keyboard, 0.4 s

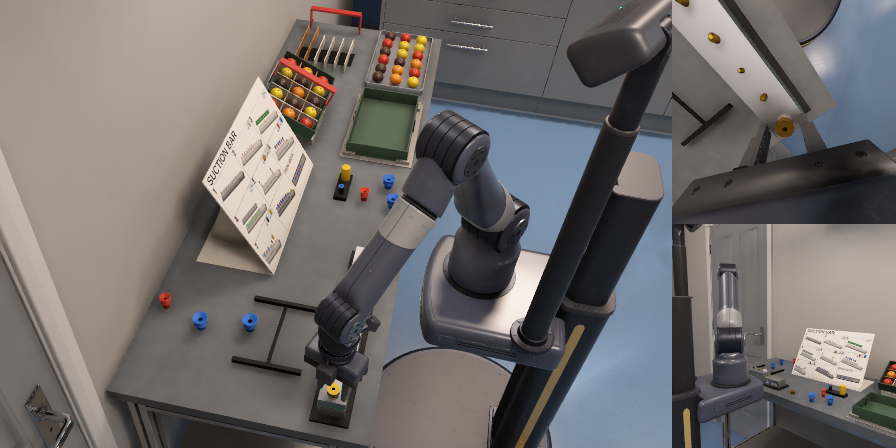R 47 1128 687, -1 100 0, 85 1 -53, 42. Base. Camera 1213, 3 71 71, 100 -5 0

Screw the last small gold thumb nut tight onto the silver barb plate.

> r8 z3
